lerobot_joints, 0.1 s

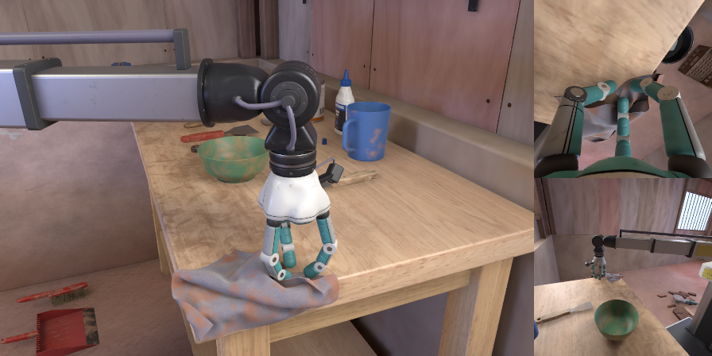R joints 28 194 193 0 -90 66, 781 -391 16, 1 0 -100, -7 -100 0, 23, tips 0 -19 147, 18 9 147, -16 10 146. Torso joints 661. Camera 575 -876 378, 30 87 -39, 94 -34 -3
{"j1.pos": 28.2, "j2.pos": 194.3, "j3.pos": 193.5, "j4.pos": 0.0, "j5.pos": -89.5, "j6.pos": 66.1, "grip.pos": 16, "thumb_x.pos": 0.0, "thumb_y.pos": -19.3, "thumb_z.pos": 146.6, "index_x.pos": 18.0, "index_y.pos": 9.4, "index_z.pos": 146.7, "middle_x.pos": -16.2, "middle_y.pos": 9.6, "middle_z.pos": 146.4, "t1.pos": 660.7}

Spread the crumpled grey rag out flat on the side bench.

{"j1.pos": 28.3, "j2.pos": 193.9, "j3.pos": 193.1, "j4.pos": -0.1, "j5.pos": -90.2, "j6.pos": 66.0, "grip.pos": 19, "thumb_x.pos": 0.0, "thumb_y.pos": -18.9, "thumb_z.pos": 146.6, "index_x.pos": 16.0, "index_y.pos": 14.3, "index_z.pos": 148.8, "middle_x.pos": -21.9, "middle_y.pos": 11.0, "middle_z.pos": 148.4, "t1.pos": 660.0}
